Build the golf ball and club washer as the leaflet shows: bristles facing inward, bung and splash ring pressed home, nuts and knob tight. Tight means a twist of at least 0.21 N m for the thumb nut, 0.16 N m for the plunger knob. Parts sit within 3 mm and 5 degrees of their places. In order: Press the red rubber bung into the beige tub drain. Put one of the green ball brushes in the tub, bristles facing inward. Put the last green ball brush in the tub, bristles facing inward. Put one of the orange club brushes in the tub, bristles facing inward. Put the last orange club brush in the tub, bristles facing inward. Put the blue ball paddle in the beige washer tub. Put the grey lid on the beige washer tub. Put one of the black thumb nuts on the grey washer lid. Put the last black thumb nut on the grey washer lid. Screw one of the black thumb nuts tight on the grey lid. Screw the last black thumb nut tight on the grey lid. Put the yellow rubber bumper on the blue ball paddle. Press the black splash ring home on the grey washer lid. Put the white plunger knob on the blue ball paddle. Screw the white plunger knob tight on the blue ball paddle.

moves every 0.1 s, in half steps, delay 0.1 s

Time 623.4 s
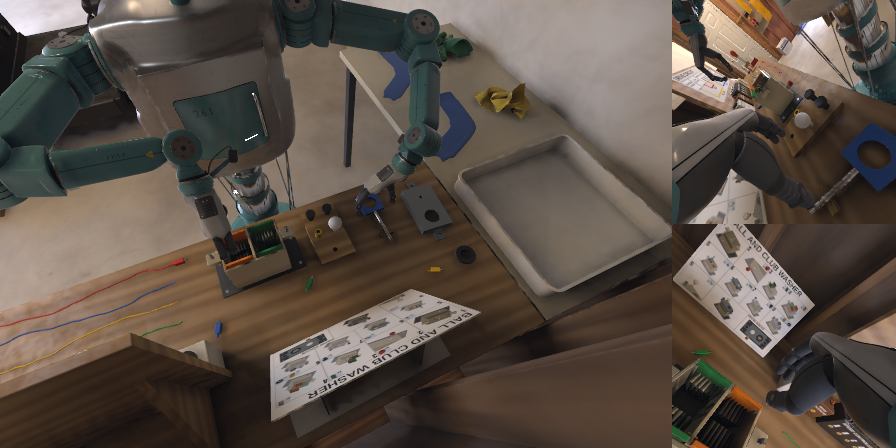C559 R440652331497600496538497407028t515525624i521568625m504568625e364592329 L530683376502599490593501538089t515505625i521401625m504401626e550610452

R500484500e498482501 L525514505521496505500
R500492500e498486501 L513506502511498503500
R500496500e500498500
Re497500499
hold
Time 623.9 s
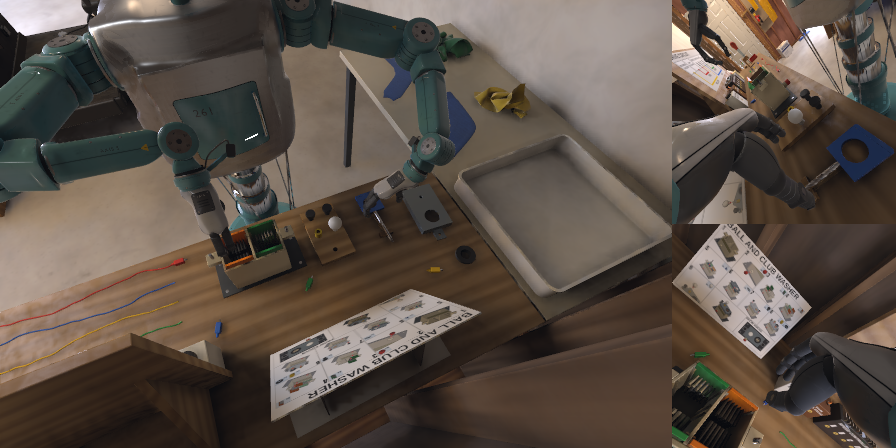C559 R439650331497600496538497407028t515525624i521568625m504568625e364590330 L533685377500600500592500540090t515505625i521401625m504401626e550611448

B499500500
B492502500
B479504499
B467506499
B464506499
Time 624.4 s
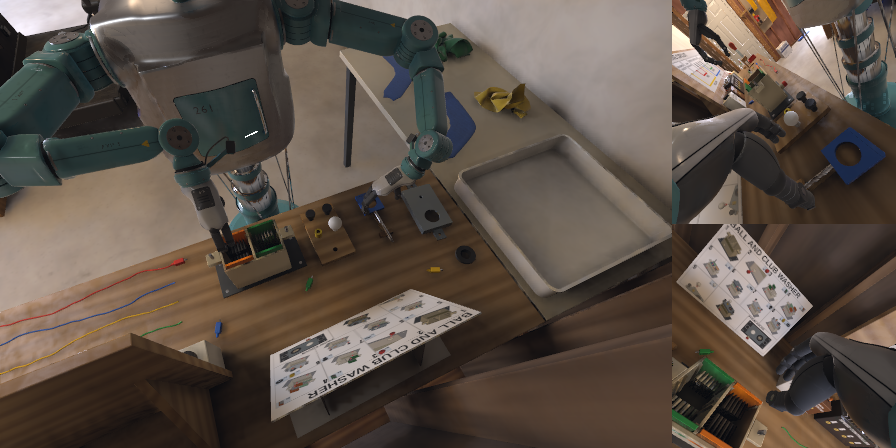C559 R437650338497600496537498407028t515525624i521568625m504568625e362589338 L532685384500600501592500539090t515505625i521401625m504401626e548611456

B473505499
B488502499
hold
hold
hold
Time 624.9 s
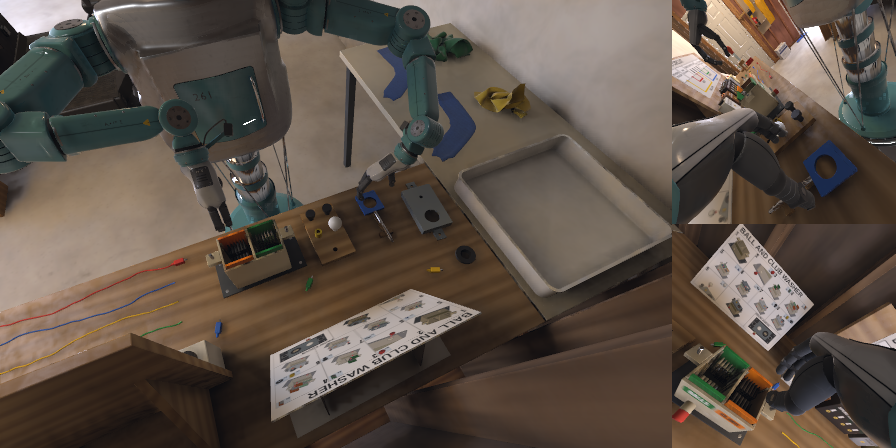C559 R435650345497600496537498407028t515525624i521568625m504568625e360589345 L530685391500600500592500539090t515505625i521401625m504401626e547611463

hold
hold
hold
L499500503
hold
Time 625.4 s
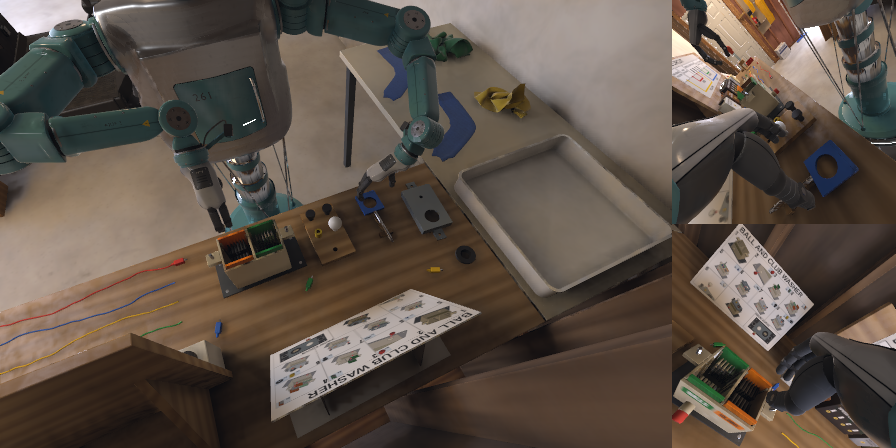C559 R435650346497600496537497407028t515525624i521568625m504568625e360589345 L529685392500600500592500539090t515505625i521401625m504401626e547611463

L499502503
L500502500500498500500
hold
hold
hold
L500522500
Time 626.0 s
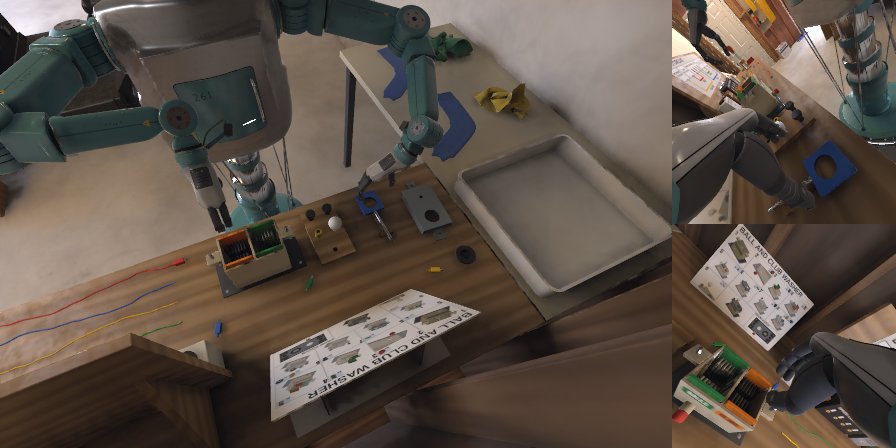C559 R435650346497600496537497407028t515525624i521568625m504568625e360589345 L529685392500600500592500540090t515505625i521401625m504401626e547611463

L501546497
L499568498
L499578498
L498576501
L498564501
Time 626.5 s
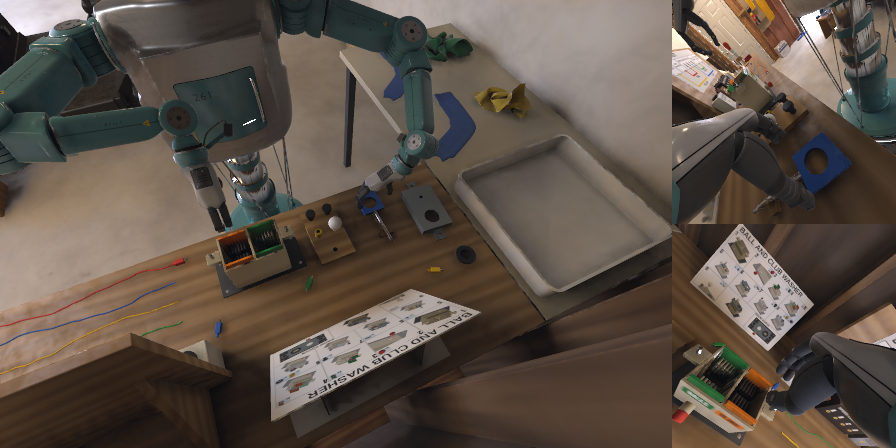C559 R435650346497600496537497407028t515525624i521568625m504568625e360589345 L529700392499600500592500540090t515505625i521401625m504401626e544619459

L498548501
L500532500
L500516500
hold
hold
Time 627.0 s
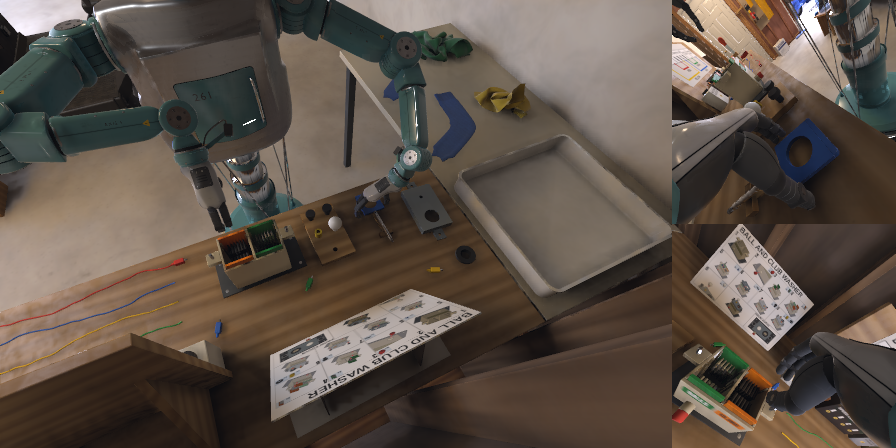C559 R435650346497600496537497407028t515525624i521568625m504568625e360589345 L529709392500600500592500540090t515505625i521401625m504401626e543623456

Lt500498500i500503500m500502500
Lt500492500i500508500m500508500
Lt500489500i500511500m500511500
Lt500490500i500511500m500512500
Lt500490500i500511500m500511500
Lt500496500i500502500m500501500
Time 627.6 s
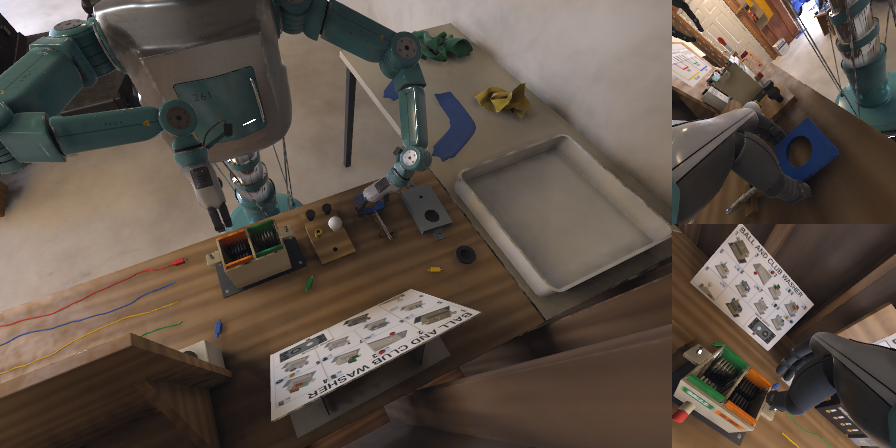C559 R435650346497600496537497407028t515525624i521568625m504568625e360589345 L529709392500600500592500540068t516496625i521413626m504413626e543623457

Lt500481499i499509500m500503499
Lt501467496i499518499m500507498
Lt502464495i499521498m500511498
L500500500t503464494i499525497m501514498
Lm501515498
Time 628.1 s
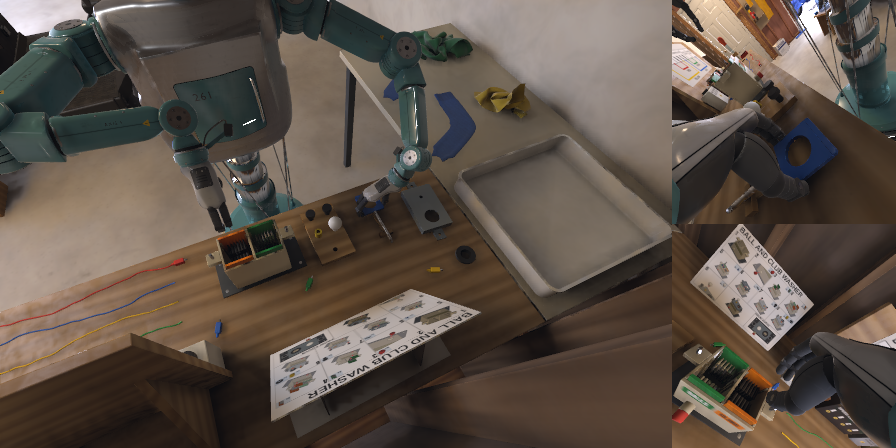C559 R435650346497600496537497407028t515525624i521568625m504568625e360589345 L529709392500600500592500540065t515493625i521413626m504413625e543623457

hold
Lt502464493m500514498
hold
hold
hold
L501500497
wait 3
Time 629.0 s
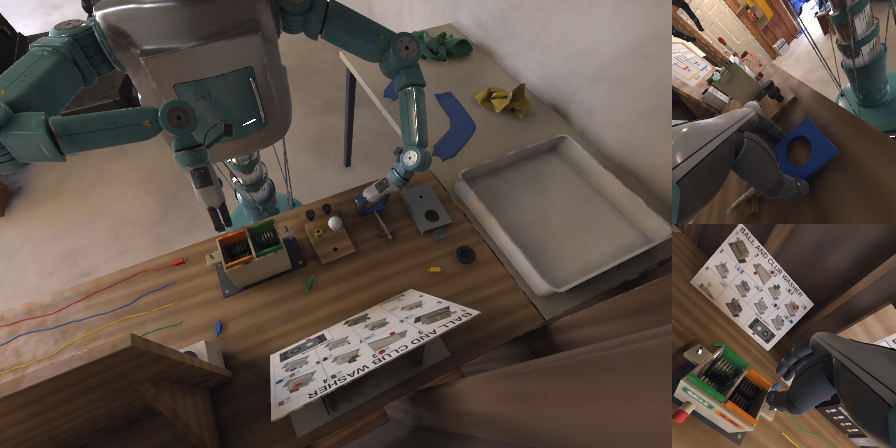C559 R435650346497600496537497407028t515525624i521568625m504568625e360589345 L529709391500600500592500540065t515493625i521413626m504413625e543623456

R492494493 L500476500e507480505
R484488486502498499500 L499450503e513466516
R475484479 L496422502e516456526
R471482475503498496500 L492408497497500499500e516456530
R467478472 L475408486487500496500e513458538
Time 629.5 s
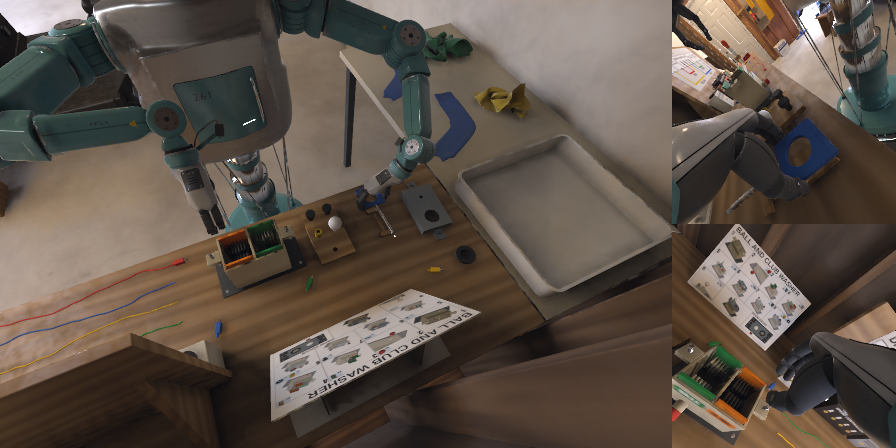C559 R431647342498600497538498408028t515525624i521568625m504568625e352588346 L529694391500600499592500540065t515493625i521414626m504413625e546615461

R466478470504498498500 L456416476476498492500e510464540
R467478472504498498500 L442424467470498491500
R470480473504498498500 L435432462467498488500
R477484478 L434438460465498489500
R484490486 L433442463465498489500
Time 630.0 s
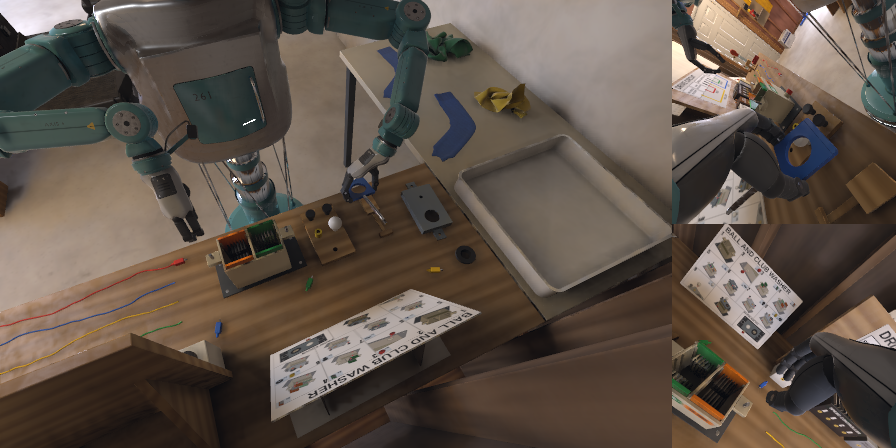C559 R423642335500600500540500408028t515525624i521568625m504568625e340587348 L514675382510596473591502541065t515493625i521414626m504413625e547608468

R492494493 L435442462465498489500
L434442460465500489500
L432442461464500487500
L431446464464498487500
L430454464466498486500
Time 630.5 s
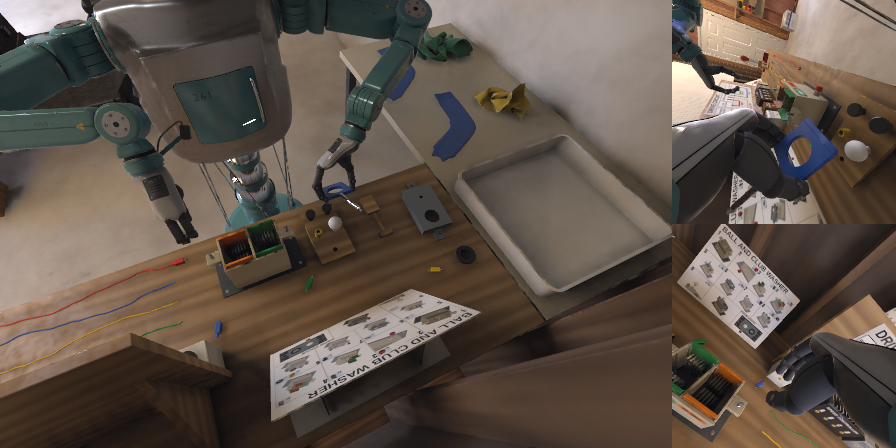C559 R422641334500600500540500408028t515525624i521568625m504568625e339586349 L497660371521581445591505542065t516493625i521414626m504413625e547608465

L431460464466500486500
L434470464466500486500
L438480467465500484500
L440488471465498484500
L441496472465498484500e467566454
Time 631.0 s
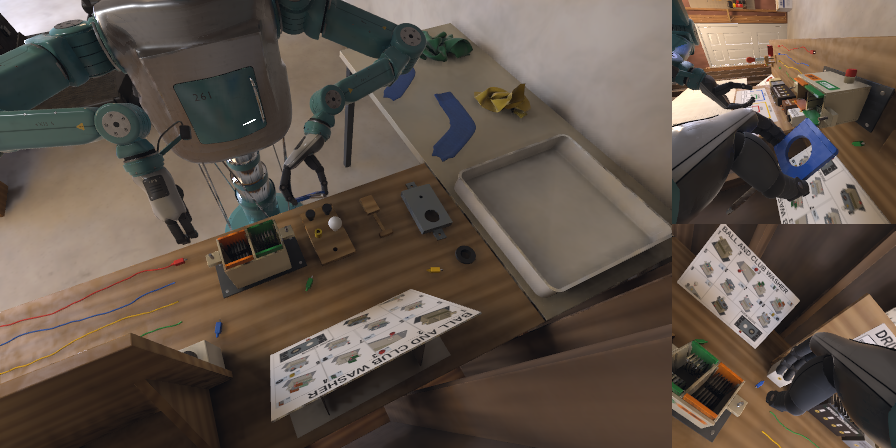C559 R422641334500600500540500408028t515525624i521568625m504568625e339586349 L480652361531557424591505541065t516493625i521414626m504413625e543621453

L439504473466500482500
L438510476466500482500
L438516476466500482500
L440518475467500481500
L440518475467500479500
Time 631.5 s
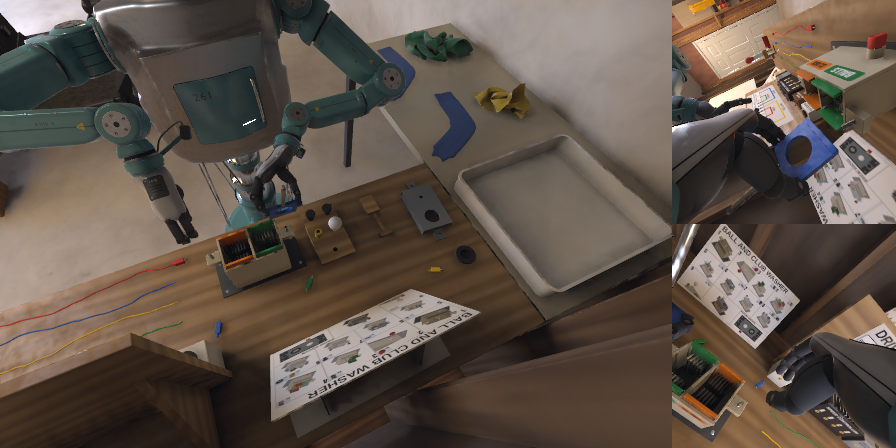C559 R422641334500600500540500408028t515525624i521568625m504568625e339587349 L464654354538527411592503540065t516493625i521414626m504413625e530640443

L441520474467500481500
L448530478471500483500t500464493i500525497
L459538481476500485500e450542495
L477540490486500491500e469526501
L491538496494502497500
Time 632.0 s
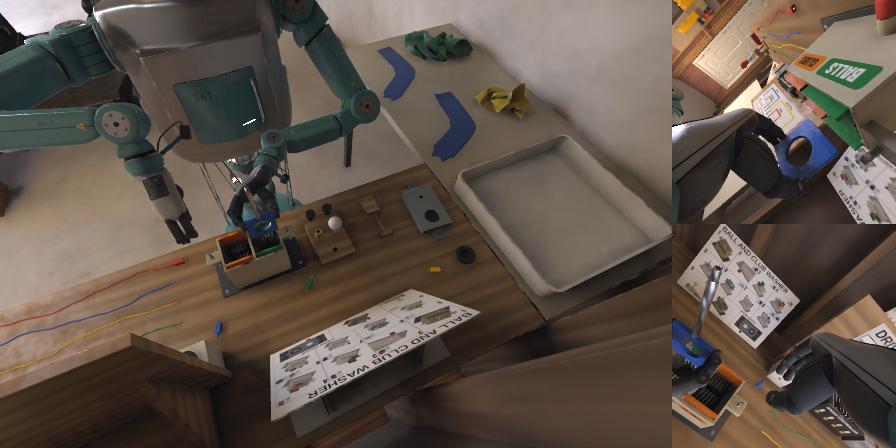C559 R422641334500600500540500408028t515525624i521568625m504568625e339586349 L453661348540501408592500540065t514493624i521414626m504413625e516653441

L500524500
hold
hold
Lt503463493
hold
Rt500499501i500502501
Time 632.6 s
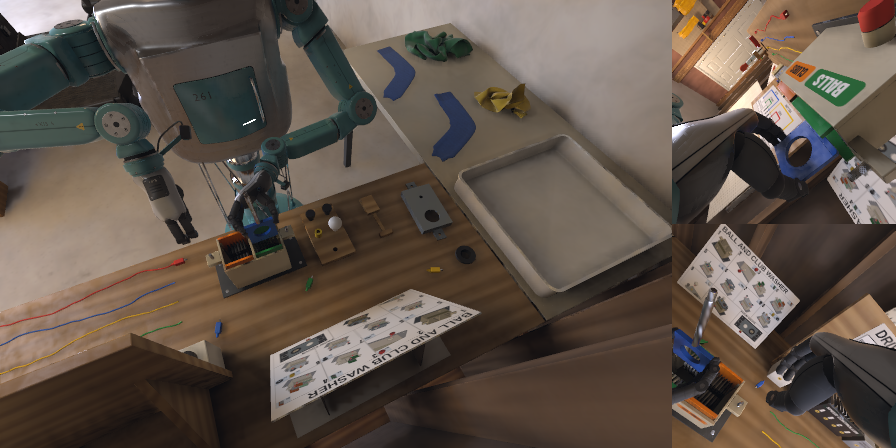C559 R422641334500600500540500408028t515525624i521568625m504568625e339586349 L453664348539500408592500539065t515493624i521414626m504413625e515654442

Rt500491502i500511502m500506501
Rt500478502i501524502m500518502
Rt500469499i502528499m501528501
Rt500472497i502524497m502529499
Ri502514497m502520498
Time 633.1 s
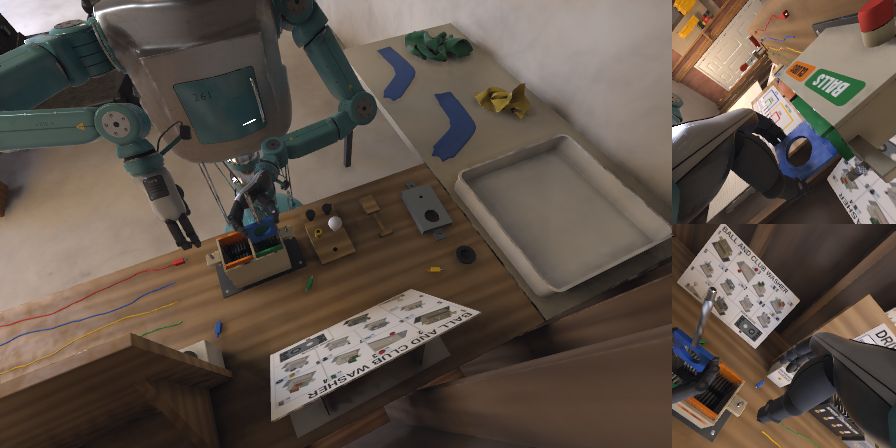C559 R422641334500600500540500408088t515495625i523599626m505596627e339586349 L453664348539500408592500539065t515493624i521414626m504413625e515654442

hold
hold
hold
L498502501501498502500
L496506502504498503500
L496508502504498503500
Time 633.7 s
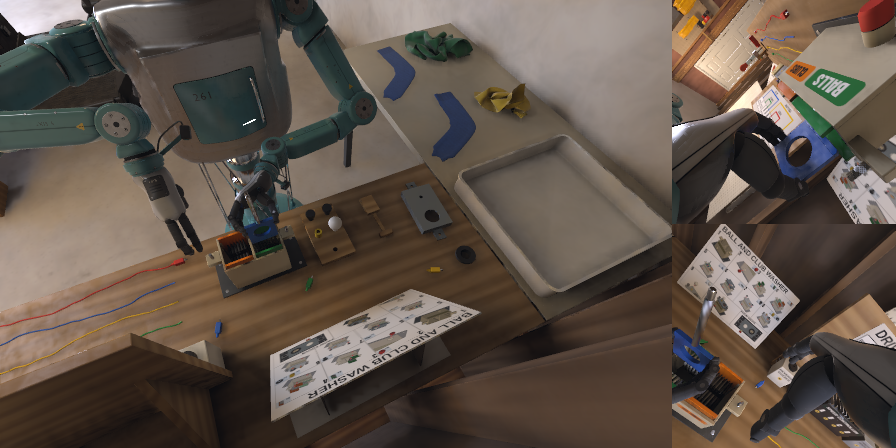C559 R422641334500600500540500408096t515488623i524605624m506606625e339586349 L452664348540501408592500540065t515493624i521414626m504413625e515655442

L497510504504498503500
L498512501
L498512501
L497510499
L500512500
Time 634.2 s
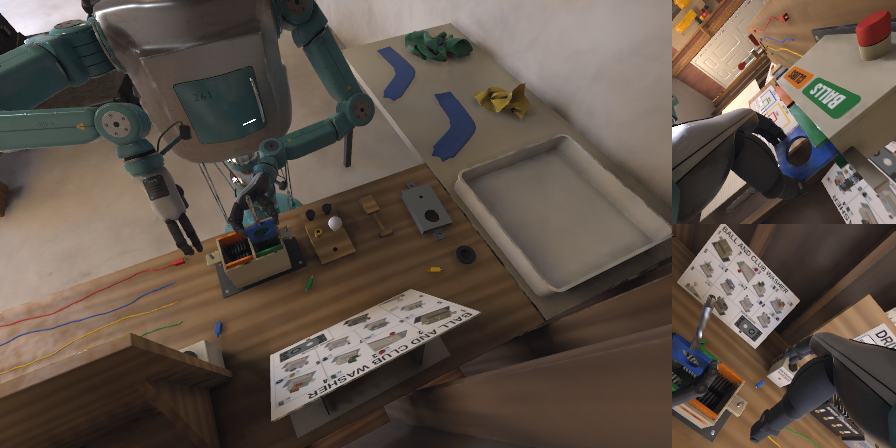C559 R422641334500600500540500408096t515488623i524605624m506606625e339586349 L452667349541504409591501541065t515493624i521414626m504413625e513656443

L500512500
L500512500t504463493
L500510500
L500510500
L499510498
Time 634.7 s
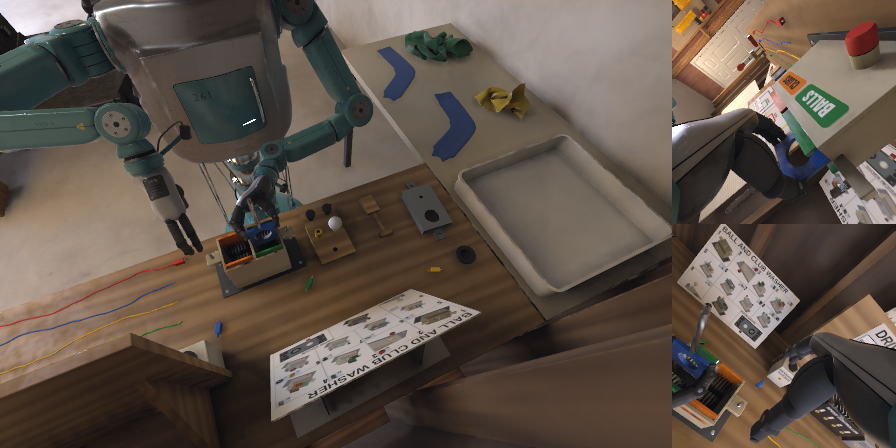C559 R422641334500600500540500408096t515488623i524605624m506606625e339586349 L452670349541504409591500541065t516493625i521414626m504413625e513657444

L499512498
L499510498
L498506501
hold
hold
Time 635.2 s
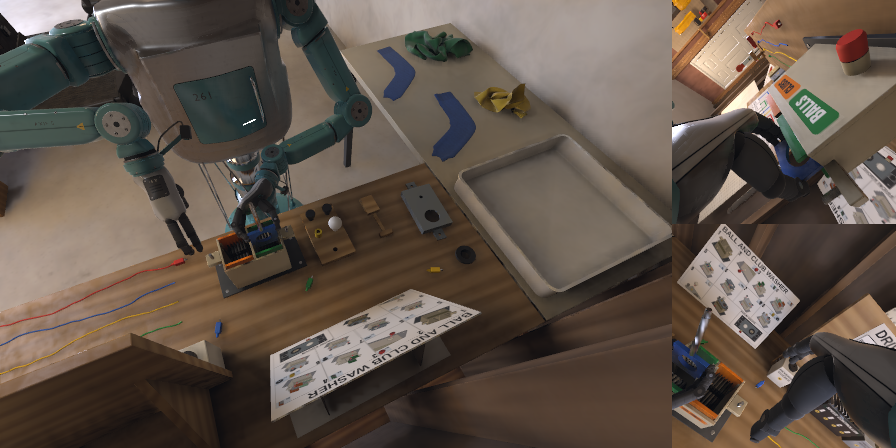C559 R422641334500600500540500408096t515488623i524605624m506606625e339586349 L452672349541504409591500541065t516493625i521414626m504413625e512657444

hold
R523500510t500508501i500495501m500495500
R548500522t500511501i500492501m500493500
R570500531t500514501i500488500m500488500
R580498533t500513500i500489500m500488500e586488487
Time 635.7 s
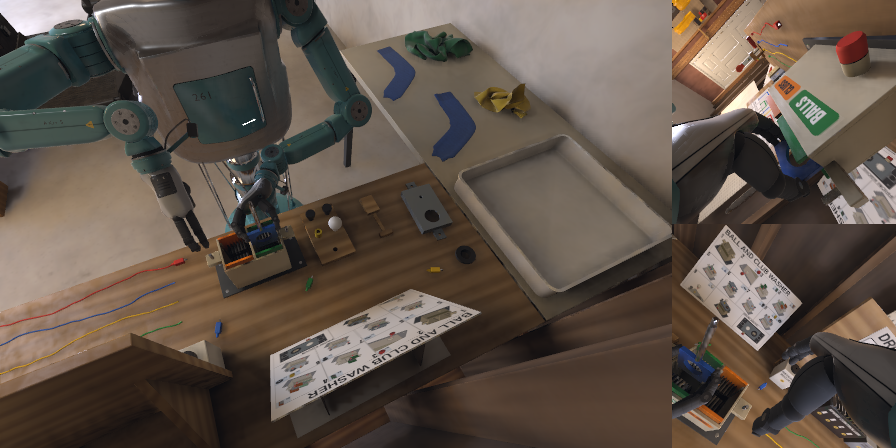C559 R429641337500600500540500408087t515497624i524598626m506600625e349586346 L452673349541504409591500541065t516493625i521414626m504414625e512657444

R580498533t500513500i500489500m500488500e588488492
R573498532t500513500i500488500m500488500e582494498
R560500525t500512500i500488500m500488500e566496502
R550500519t500505500i500490500m500488500
R542502516t500503500i500495500m500495500
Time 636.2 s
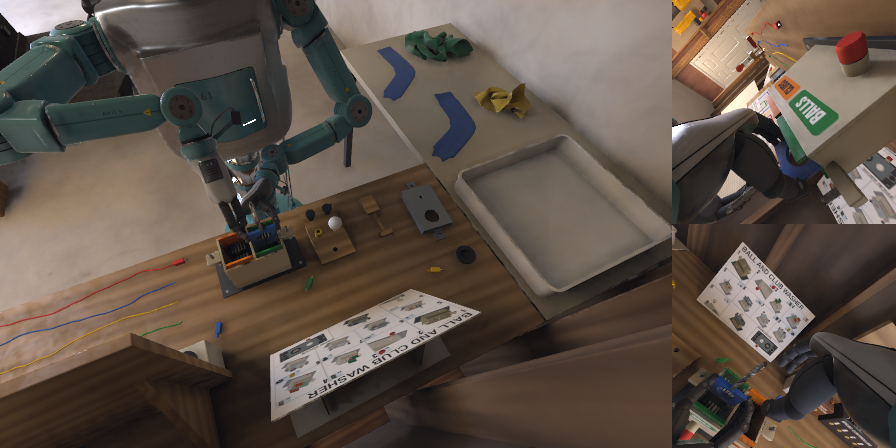C559 R447641344499600500540500408048t515516624i524579626m506580625e369584346 L452672349541504409591500541065t516493625i521414626m504414625e512657444

R536502513t500502500i500497500m500496500
R522500507t500501500 Lt502463493i500523496m500512498
Rt500505499i499496499m500496499
Rt500501500i500499500m500499500
Rt500504500i500497500m500498500 Lt502464494i499522498
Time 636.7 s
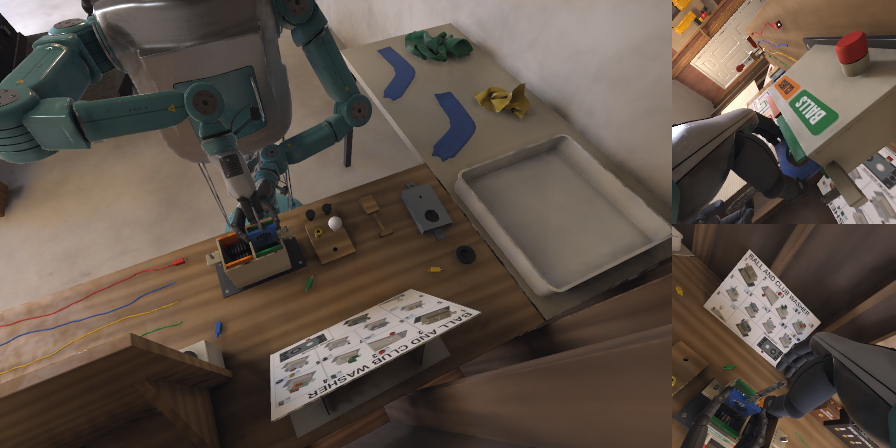C559 R453641347500600500540500408038t515520624i524573625m506573625e374585347 L452673349541504409591500541065t516493625i522414625m504414625e512657444

R500500500t500501500i500499500
Rt500504500i500495500m500495500 Lt502466495i499521498
Rt500504500i500495500m500495500
Rm500495500
Rt500503500i500495500m500495500 Lt502465494i499522497
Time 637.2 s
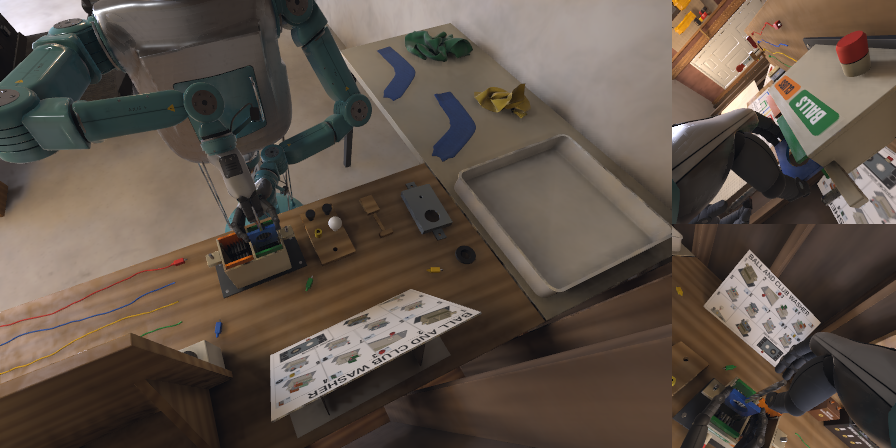C559 R453641347500600500540500408028t515525624i524568625m506568625e374585347 L452673349541504409591500541065t516494625i522414625m504414625e512657444

Rt500503500i500495500m500495500
Rt500504500i500495500m500495500
Rt500504500i500495500m500495500
Rt500504500i500495500m500495500
Rt500504500i500495500m500495500
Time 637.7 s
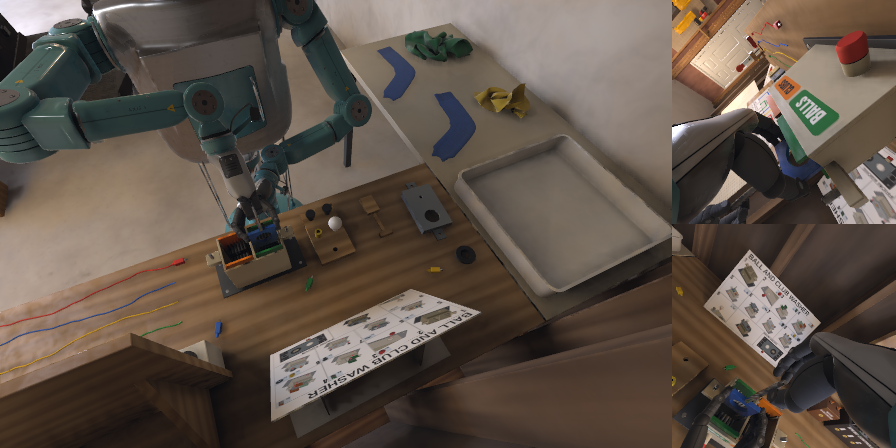C559 R453641347500600500540500408016t516529624i524561625m506561625e374585347 L452673349541504409591500541065t516494625i522414625m504414625e512657444

Rt499504500i500495500m500495500
Rt499504500i500495500m500495500
Rt500504500i500494500m500495500
Rt500505500i500495500m500495500
Rt500502499i500499499m500499499
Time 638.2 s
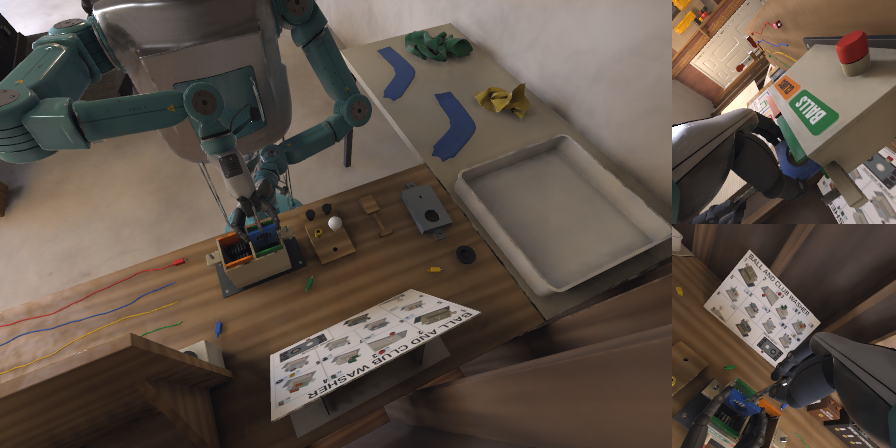C559 R453641347500600500540500408003t515534625i524552626m506553626e374585347 L452673349541504409591500541065t516494625i522414625m504414625e512657444

Rt500506498i499499499m500498498
Rt501509497i499498498m500496497
Rt501508498
Rt500506498
hold
hold
L500500500
hold
R500498500
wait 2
L498500501t501482499i499511500m500506500
L497500504t501500500i500501500m500501500
Lt500501500i500499500m500499500
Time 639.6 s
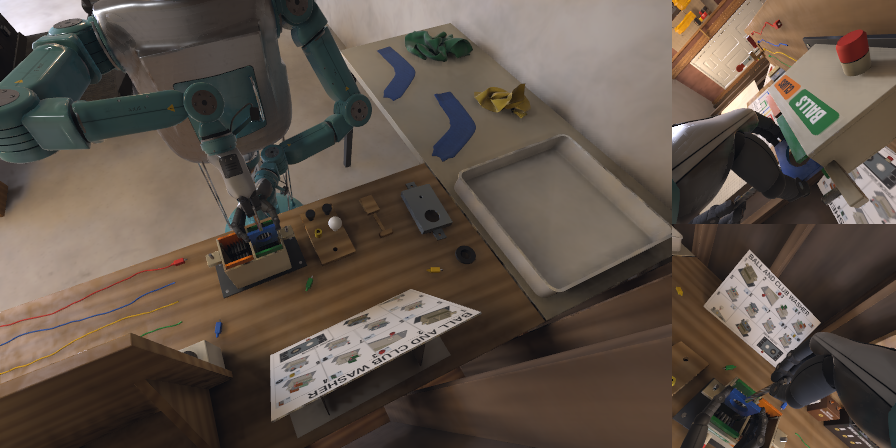C559 R453641347500600500540500408002t516536624i523551624m507553625e374585347 L452672349541504409591500541066t516494625i522414625m504413625e512657444

Lt500501500i500498500m500498500
L500502504t500501500i500498500m500498500
L497500508t500502500i500497500m500497500
L488498529t500507500i500493500m500492500
L486496550498502501500t500511500i500488500m500487500e508506523
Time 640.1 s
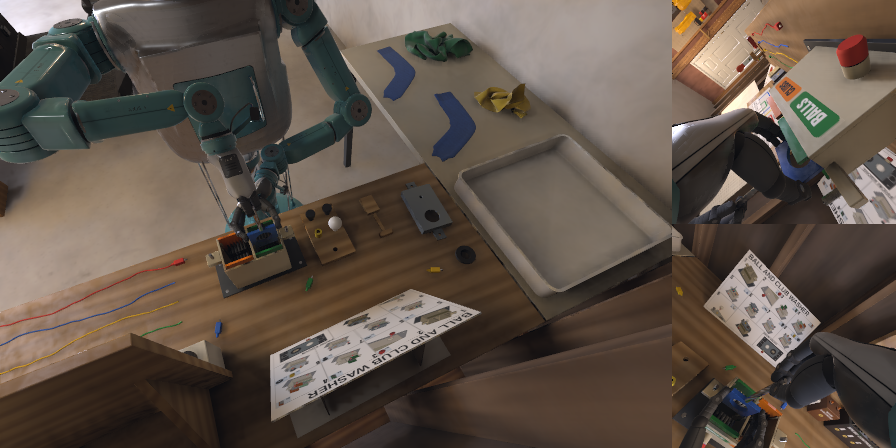C559 R453641347500600500540500408002t516536624i523551624m507553625e374585347 L451672350541504409591501541073t516498624i522410625m504410625e512658446

R500498500 L510490562491510505500t499508500i499491500m500491500
L544482563484518508500
L572482560482520509500
R500504500 L583488556483520507500t500499500e578440568
R498524501 L581502557e564440559
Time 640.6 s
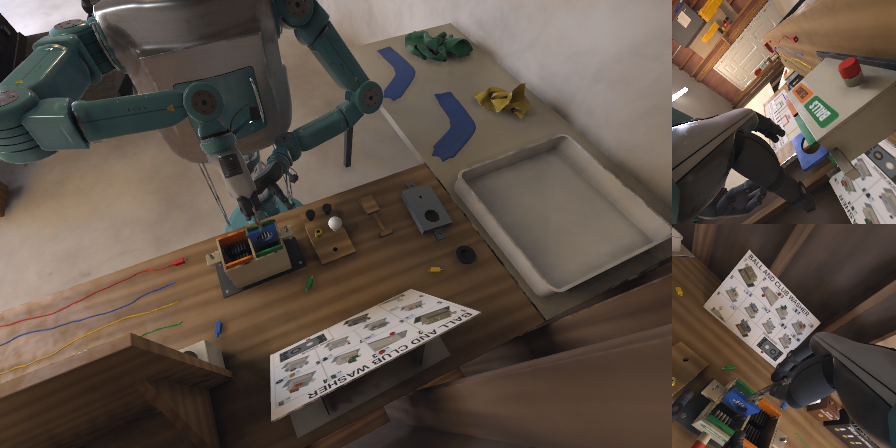C559 R454641347500600500540500408001t516536624i523551624m507553625e374585346 L460669366530496405595509529093t515508624i521399625m504399626e527649462

R498544501t499506498i500499500 L577518561500500500500e546450557
R499556503 L569536563509488495500
R500556504 L563546560516480492500
R499556503e504526498 L549544551516480492500
R500554500e504524500 L536532538512484494500
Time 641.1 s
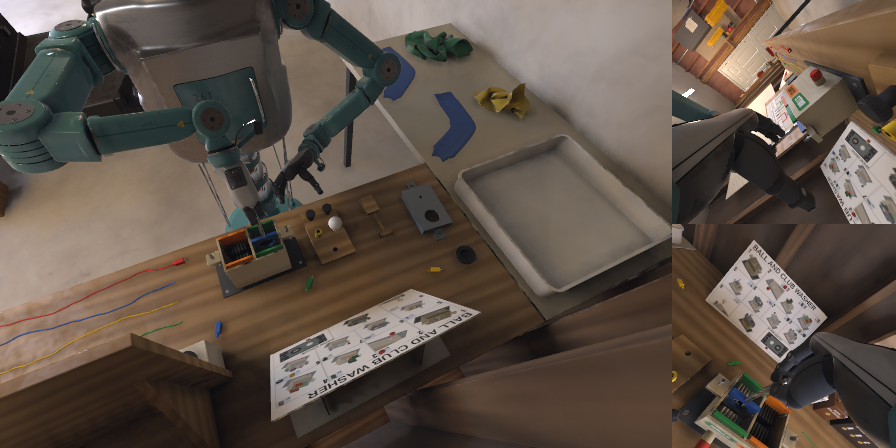C559 R453653347500600500540500408002t515536624i524552625m507553625e375592346 L478676382535501406594505535092t515507624i521400625m504399626e534640476

R500548500 L520518521507490496500
R501540502 L508508507
R500530500
R500522500
hold
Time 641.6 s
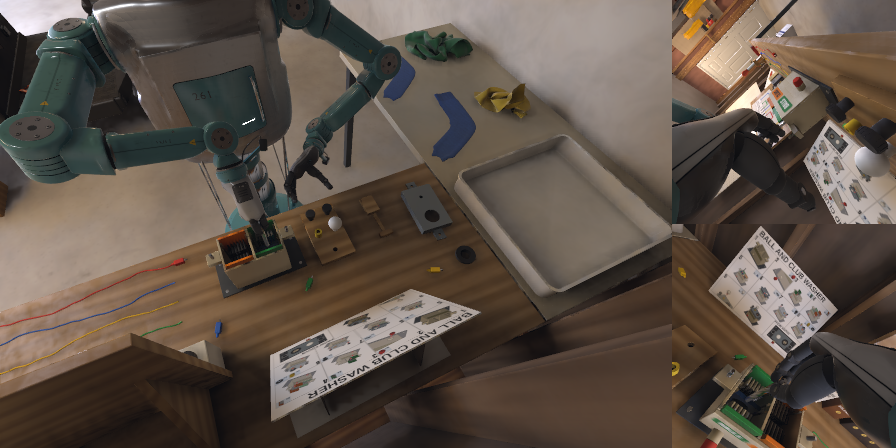C559 R453664347500600500540500408001t515536624i524552625m507553625e376598346 L482680385541504409591501541092t515507624i521400625m504399626e534639477

R500504500
R500504500502498499500
Rt499508498i499498499m499495498
Rt500509498i499497499m499494498
hold
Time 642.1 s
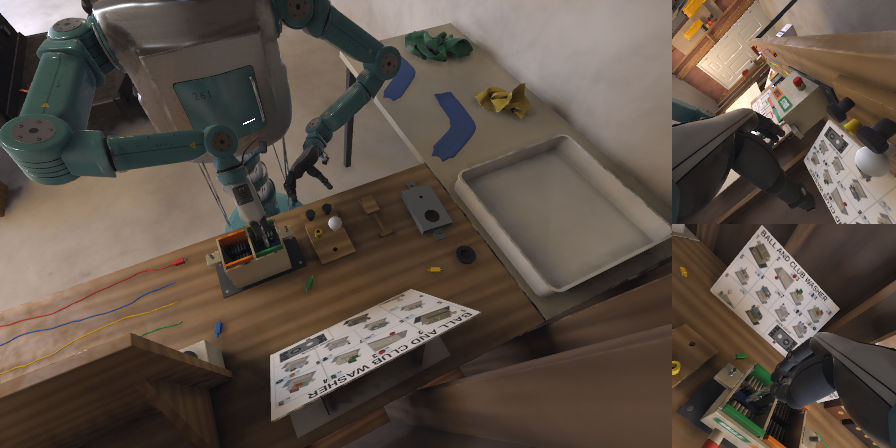C559 R453664347501600500540500408001t515536624i523551625m506553625e376598346 L482680385541504409591501541092t515507624i521400625m504399626e534639477

R500502500t500504499i500499500m500498499 L506500499499496503500
R499502498t500499500i500501500m500501500 L516500501496488509500
R499500498 L525500500493480517500
Rt500498500i500502500m500502500 L532500501491476521500
R500498500t500498500i500503500m500503500 L536500499490474523500
